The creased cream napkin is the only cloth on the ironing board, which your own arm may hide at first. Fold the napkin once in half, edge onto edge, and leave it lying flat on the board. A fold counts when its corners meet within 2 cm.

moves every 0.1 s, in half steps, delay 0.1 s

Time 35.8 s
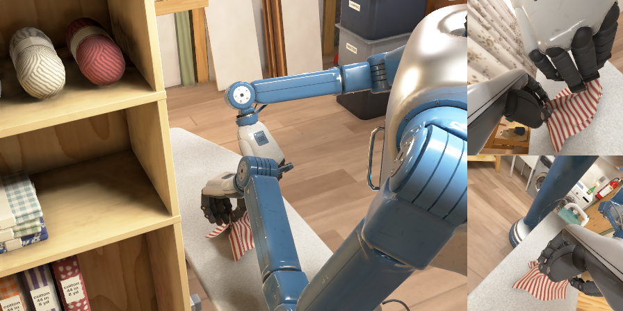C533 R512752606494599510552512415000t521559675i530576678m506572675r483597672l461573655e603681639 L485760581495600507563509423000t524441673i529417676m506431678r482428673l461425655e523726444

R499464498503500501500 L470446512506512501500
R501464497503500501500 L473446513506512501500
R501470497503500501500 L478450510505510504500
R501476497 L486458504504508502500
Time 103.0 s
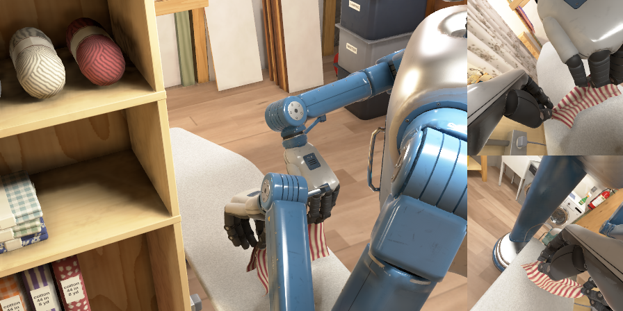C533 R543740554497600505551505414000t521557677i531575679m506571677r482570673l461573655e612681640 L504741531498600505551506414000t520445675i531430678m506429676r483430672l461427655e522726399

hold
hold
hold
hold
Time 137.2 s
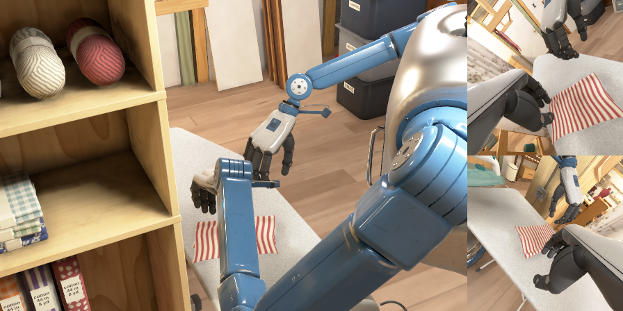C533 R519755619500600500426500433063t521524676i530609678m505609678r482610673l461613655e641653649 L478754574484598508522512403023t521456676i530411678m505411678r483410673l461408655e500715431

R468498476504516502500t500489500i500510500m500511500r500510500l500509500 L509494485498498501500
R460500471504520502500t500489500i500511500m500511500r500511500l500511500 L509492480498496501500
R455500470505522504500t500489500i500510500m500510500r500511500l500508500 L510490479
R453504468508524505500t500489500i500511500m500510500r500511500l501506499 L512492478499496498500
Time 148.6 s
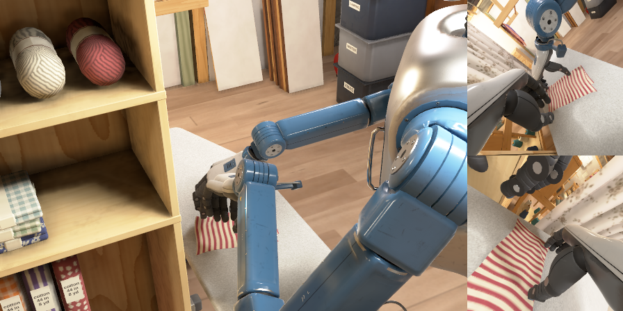C533 R481774603495599517401498486120t522495676i529637678m505637678r482638672l461636651e619697628 L488748558484599505532510406023t521456676i530411678m505411678r483410673l461408655e507720420

R501514490
R502506496500498500500
hold
R502498499
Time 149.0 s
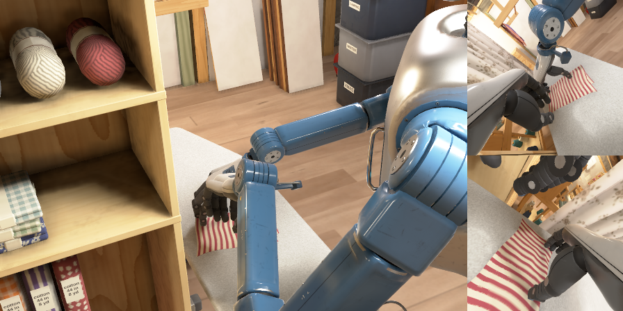C533 R481778601496598517402499483120t522495676i529637678m505637678r482638672l461636651e618698627 L488748558484599505532510406023t521456676i530411678m505411678r483410673l461408655e507720420

hold
hold
hold
R501504497
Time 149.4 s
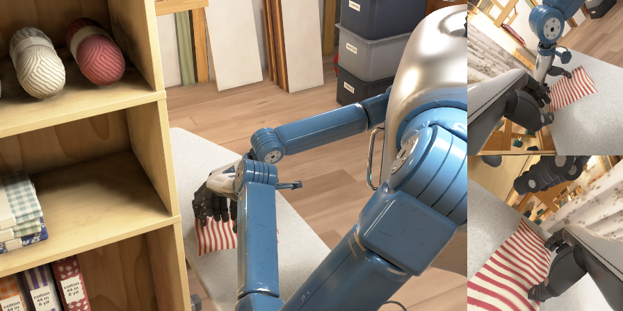C533 R481778601496598517402499483120t522495676i529637678m505637678r482638672l461636651e618698627 L488748558484599505532510406023t521456676i530411678m505411678r483410673l461408655e507720420

R502510499
R502510499
R500504500
R502504499
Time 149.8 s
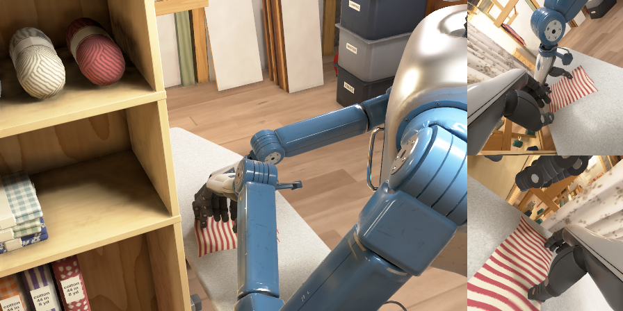C533 R481780602496598517402499483120t522495676i529637678m505637678r482638672l461636651e618699626 L488748558484599505532510406023t521456676i530411678m505411678r483410673l461408655e507720420

R502504499
R502504499t500501500i501501500
hold
hold
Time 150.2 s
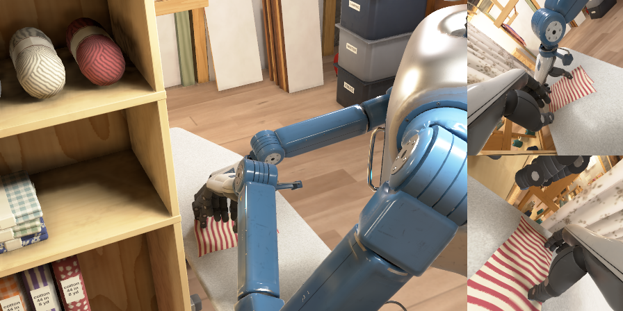C533 R481780602495598517402498483121t521495676i530637678m505637678r482638672l461636651e618699626 L488748558484599505532510406023t521456676i530411678m505411678r483410673l461408655e507720420

hold
Rt500502501
R500504504501502497500
R499504510
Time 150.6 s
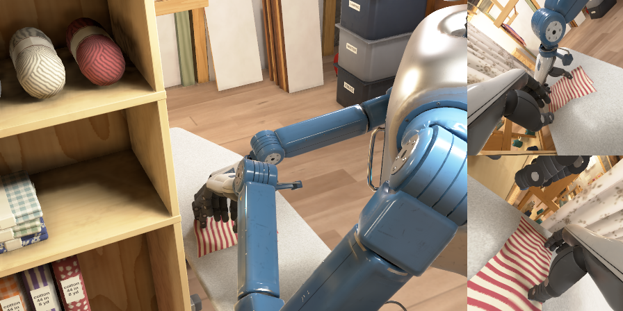C533 R481780602495598517402498483121t521495676i530637678m505637678r482638672l461636651e618699626 L488748558484599505532510406023t521456676i530411678m505411678r483410673l461408655e507720420

R500504514501504497500
R499502517
R497502518502504499500
R499502520502506499500i499499500
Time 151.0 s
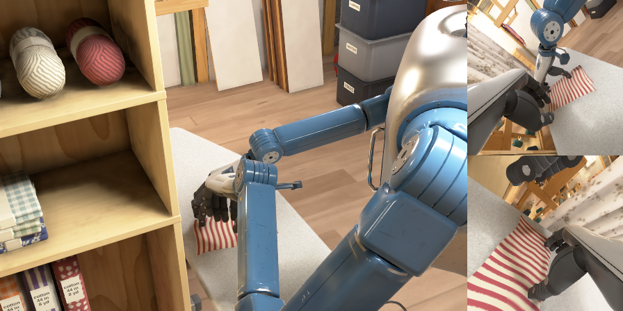C533 R480780604497599517401499485120t522496677i531638678m505637678r482638672l461636651e617698626 L488748558484599505532510406023t521456676i530411678m505411678r483410673l461408655e507720420

R500500519502506499500i499498500
R499500520502506499500t499500499
R499500520502506499500i499499500
R497500518i499499501
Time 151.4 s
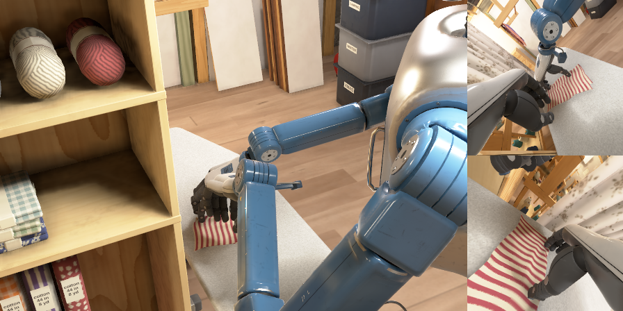C533 R480780608497598517401499488119t522497677i530637678m505637678r482638672l461636651e617698627 L488748558484599505532510406023t521456676i530411678m505411678r483410673l461408655e507720420

R500500519502506499500
R500500519t500499500
R499500517501506497500i499499500
R499500520501506497500
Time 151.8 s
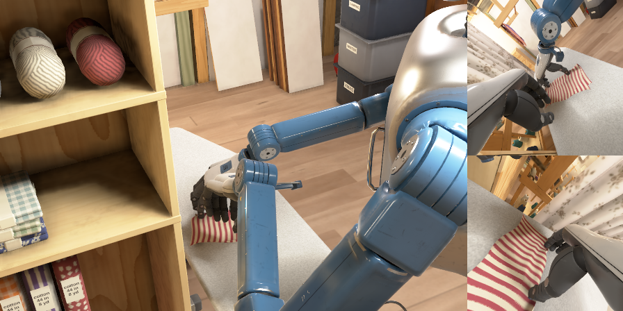C533 R479780612497598517400499491120t521496676i530637678m505637678r482638672l461636651e617698627 L488748558484599505532510406023t521456676i530411678m505411678r483410673l461408655e507720420

R498500515
R500500512502504499500
R502500506
hold
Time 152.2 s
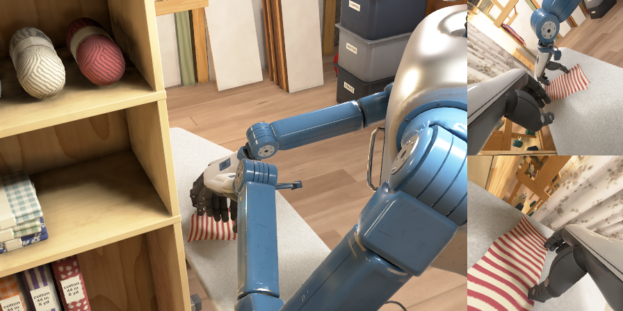C533 R479780615498599517400499494120t521496676i530637678m505637678r482638672l461636651e617698627 L488748558484599505532510406023t521456676i530411678m505411678r483410673l461408655e507720420

hold
hold
hold
hold
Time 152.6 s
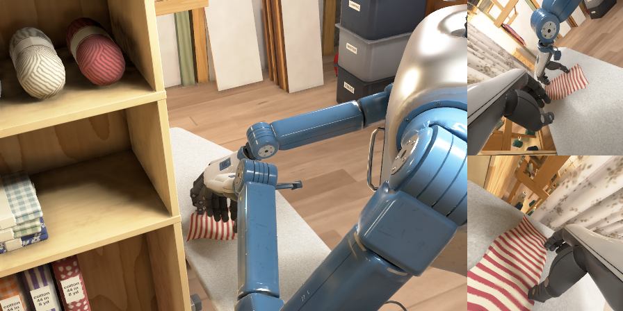C533 R479780616498598517400499494120t521495676i529637678m505637678r482638672l461636651e617698627 L488748558484599505532510406023t521456676i530411678m505411678r483410673l461408655e507720420

R502500499
hold
hold
hold
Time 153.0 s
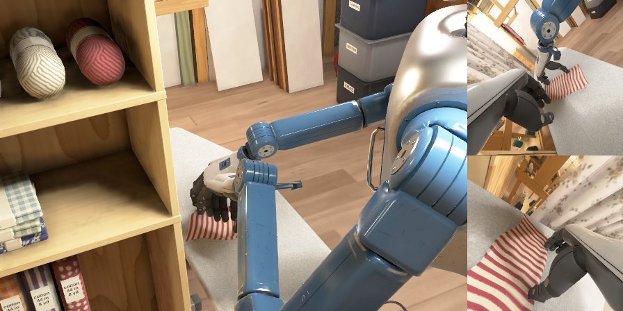C533 R479780616499598517400499494120t521495676i529637678m505637678r482638672l461636651e616698627 L488748558484599505532510406023t521456676i530411678m505411678r483410673l461408655e507720420

Ri501499500
Ri501500500
hold
hold
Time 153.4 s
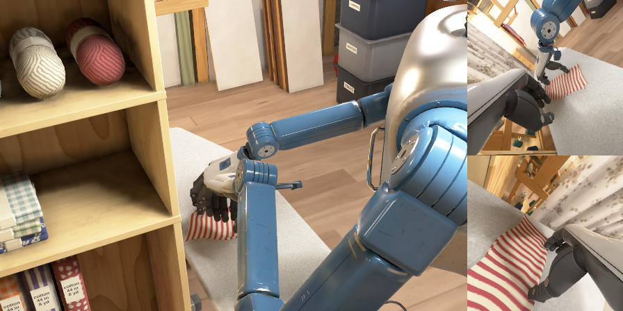C533 R479780616498598517400499495121t521495676i530637678m505637678r482638672l461636651e617698627 L488748558484599505532510406023t521456676i530411678m505411678r483410673l461408655e507720420

hold
hold
hold
hold
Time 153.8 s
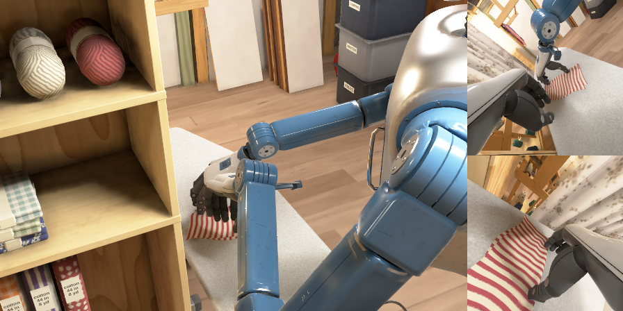C533 R479780616498598517400499495121t521495676i530637678m505637678r482638672l461636651e617698627 L488748558484599505532510406023t521456676i530411678m505411678r483410673l461408655e506720420

hold
Ri500499500
hold
hold
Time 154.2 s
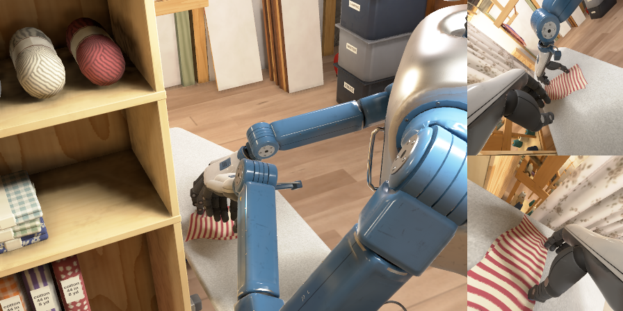C533 R479780616498598517400499495121t521495676i530638678m505637678r482638672l461636651e617698627 L488748558484599505532510406023t521456676i530411678m505411678r483410673l461408655e506720420

hold
hold
hold
Ri500498500
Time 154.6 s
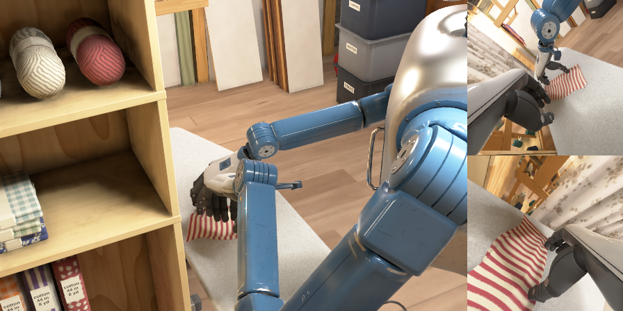C533 R479780616498598517400499495121t521496676i530638678m505637678r482638672l461636651e617698627 L488748558484599505532510406023t521456676i530411678m505411678r483410673l461408655e507720420

hold
hold
Ri501498501
hold
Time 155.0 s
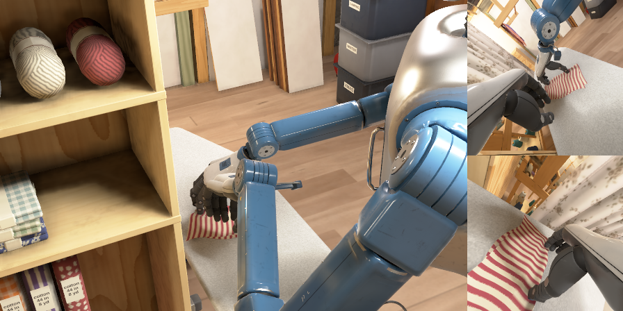C533 R479780616498598517400499495121t521495676i530637677m505637678r482638672l461636651e617698627 L488748558484599505532510406023t521456676i530411678m505411678r483410673l461408655e507720420

hold
hold
hold
hold
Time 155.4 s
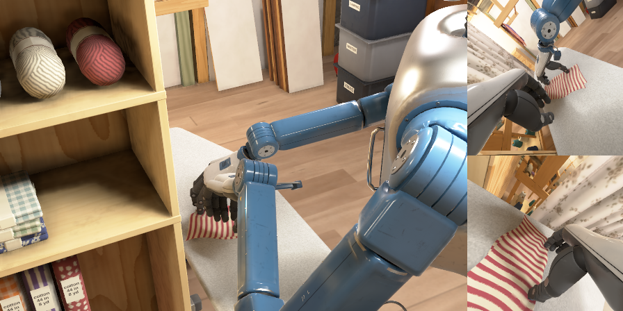C533 R479780616498598517400499495120t522496676i530637678m505637678r482638672l461636651e617698627 L488748558484599505532510406023t521456676i530411678m505411678r483410673l461408655e507720420

hold
hold
Ri500499500
hold
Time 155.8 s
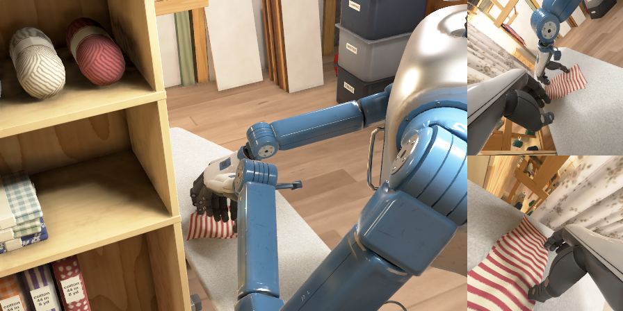C533 R479780616498598517400499495120t522496676i530637678m505637678r482638672l461636651e617698627 L488748558484599505532510406023t521456676i530411678m505411678r483410673l461408655e507720420

hold
hold
hold
hold
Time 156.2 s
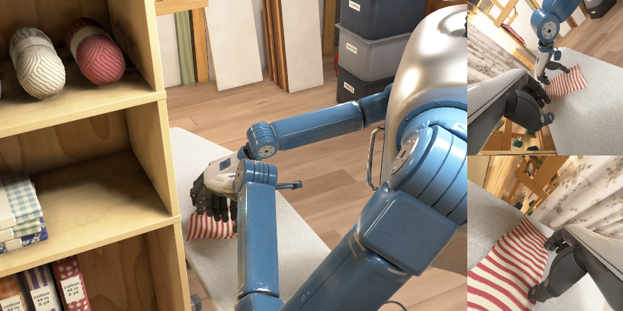C533 R479780616498598517400499495120t522496676i530637678m505637678r482638672l461636651e617698627 L488748558484599505532510406023t521456676i530411678m505411678r483410673l461408655e507720420

hold
hold
hold
R502494499
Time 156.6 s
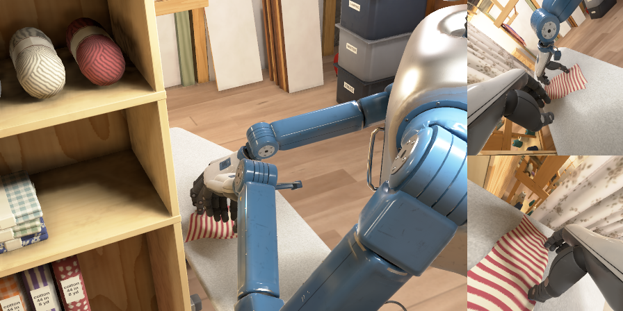C533 R479780616498598517400499495120t522496676i530637678m505637678r482638672l461636651e617698627 L488748558484599505532510406023t521456676i530411678m505411678r483410673l461408655e507720420

R503484501i499498500
R504472502
R504462502i500501500
R506458501
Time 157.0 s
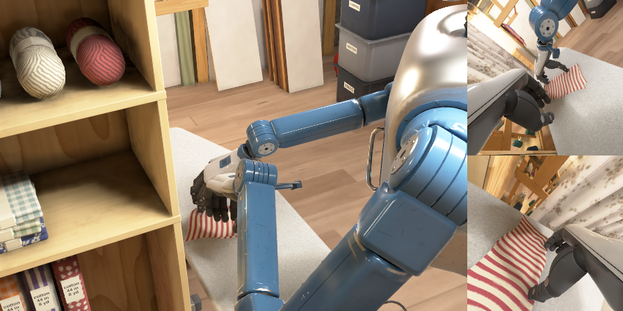C533 R479777617499598518400500495119t521496676i529635678m505637678r482638672l461636651e617697628 L488748558484599505532510406023t521456676i530411678m505411678r483410673l461408655e507720420

R507458500
R510460501
R511462498
R510470496
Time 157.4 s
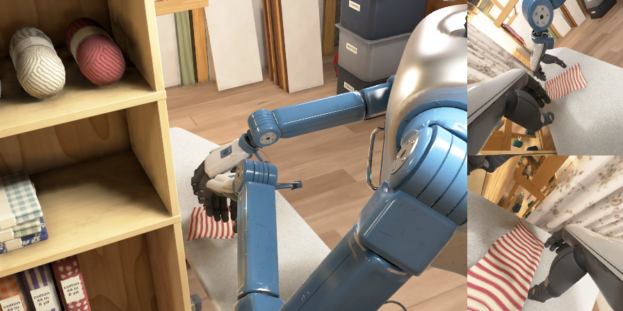C533 R480769617499598518400500495120t521496676i530637678m505637678r482638672l461636651e619693631 L488748558484599505532510406023t521456676i530411678m505411678r483410673l461408655e507720420

R508478497500500500500
hold
hold
hold
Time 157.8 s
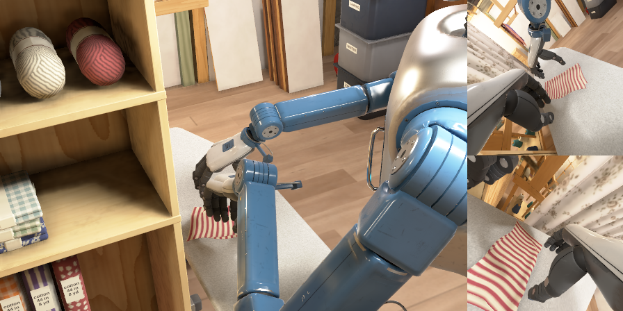C533 R482765617498598518400499495120t521496676i530637678m505637678r482638672l461636651e620691632 L488748558484599505532510406023t521456676i530411678m505411678r483410673l461408655e506720420

hold
hold
hold
hold
hold
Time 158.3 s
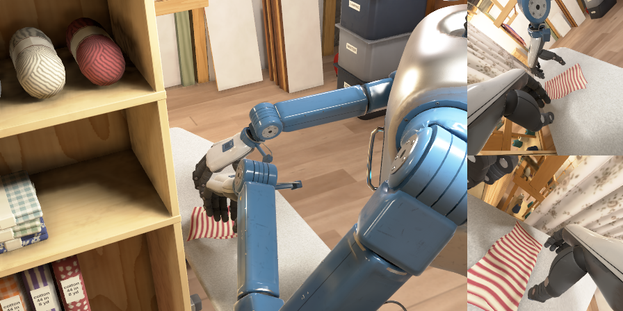C533 R482765617499598517400500495120t521496676i530637678m505637678r482638672l461636651e620691633 L488748558484599505532510406023t521456676i530411678m505411678r483410673l461408655e507720420

hold
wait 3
R504502491498500501500
R505508482495500503500
R509522477493498507500
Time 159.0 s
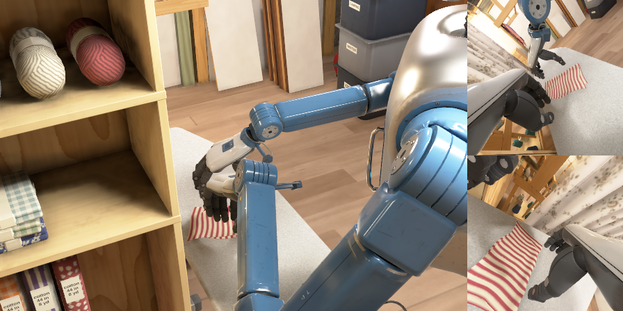C533 R482765617498599517400499495120t521496676i530637678m505637678r482638672l461636651e620691632 L488748558484599505532510406023t521456676i530411678m505411678r483410673l461408655e507720420

R509534477489498509500
R508542483489500509500
R505536492491500508500
R504528495494498506500
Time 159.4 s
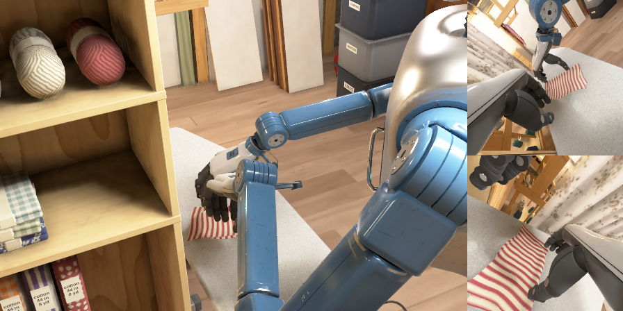C533 R483772612493599510400493494120t521496676i530637678m505637678r482638672l461636651e624693630 L488748558484599505532510406023t521456676i530411678m505411678r483410673l461408655e507720420

R503516498496498505500
R503508498
hold
hold
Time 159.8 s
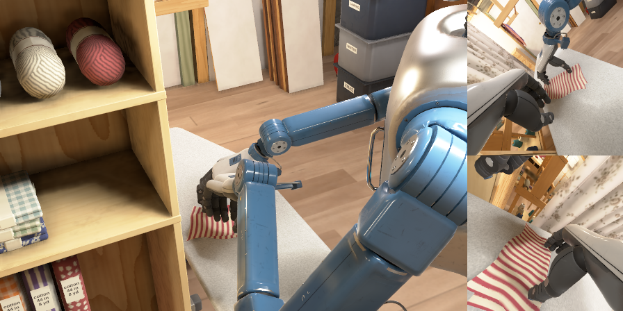C533 R483777612490599507401490493120t521496676i530637678m505637678r482638672l461636651e626694629 L488748558484599505532510406023t521456676i530411678m505411678r483410673l461408655e507720420

hold
R501498497
R501502497
R501508497
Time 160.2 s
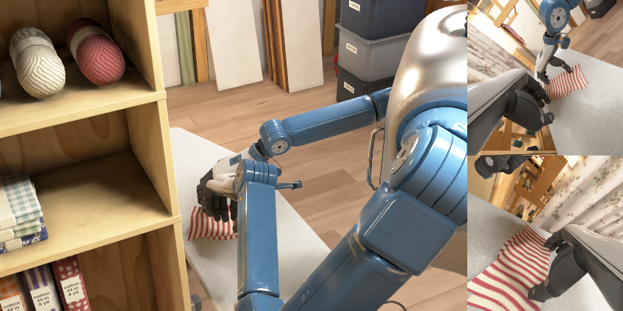C533 R483777612490599507401490493120t521496676i530637678m505637678r482638672l461636651e626694629 L488748558484599505532510406023t521456676i530411678m505411678r483410673l461408655e507720420

R501508497
R502504499
R502502499
hold
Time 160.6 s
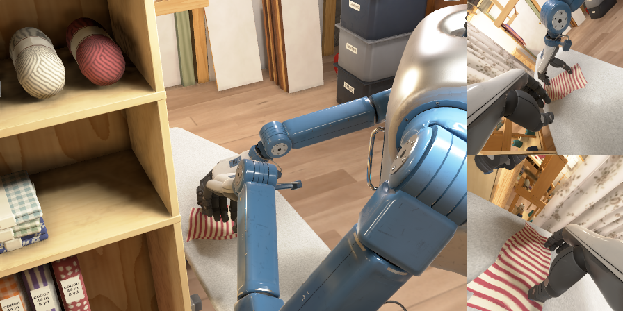C533 R483778612489599507401490493120t521496676i530637678m505637678r482638672l461636651e625695629 L488748558484599505532510406023t521456676i530411678m505411678r483410673l461408655e507720420

hold
hold
Rt500500501
hold
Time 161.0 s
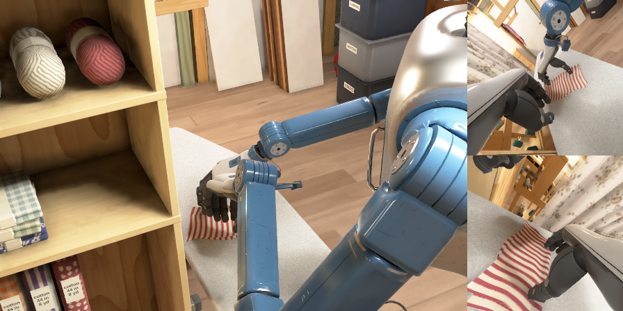C533 R483778612490599507401490494120t521495676i530637678m505637678r482638672l461636651e625695629 L488748558484599505532510406023t521456676i530411678m505411678r483410673l461408655e507720420

hold
Rt500501500
hold
R503502498
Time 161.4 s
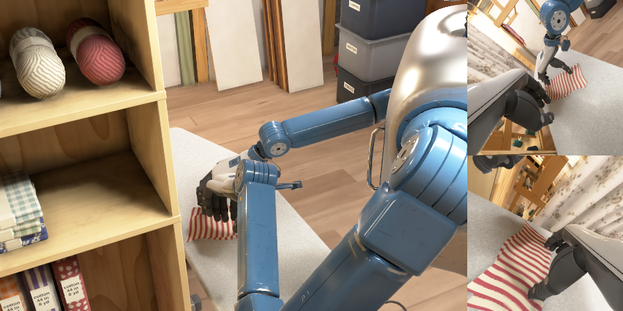C533 R483778612490599507401491494120t521496677i530637678m505637678r482638672l461636651e625695629 L488748558484599505532510406023t521456676i530411678m505411678r483410673l461408655e507720420

R503502501499500503500
R502502506
R503502512499500503500
R502502515
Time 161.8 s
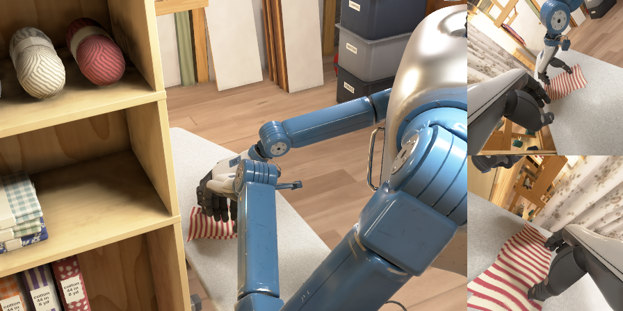C533 R483778613490599506401490494120t523496677i530637678m505637678r482638672l461636651e625695629 L488748558484599505532510406023t521456676i530411678m505411678r483410673l461408655e507720420

R501502516t497501499
R501500516
R501500516
R500500514t497501500
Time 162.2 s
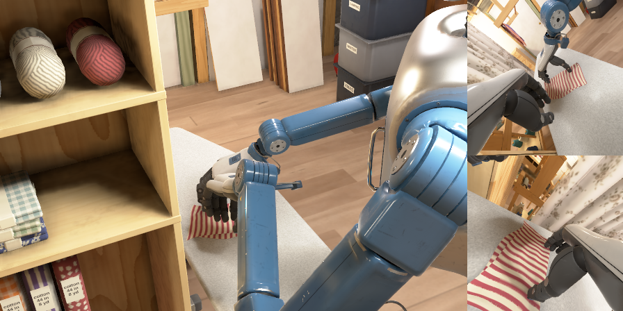C533 R482778616490599506401490494120t522496676i530637678m505637678r482638672l461636651e625693630 L488748558484599505532510406023t521456676i530411678m505411678r483410673l461408655e506720420

R500500514
R500500514
R501500513t498501501
R501500509
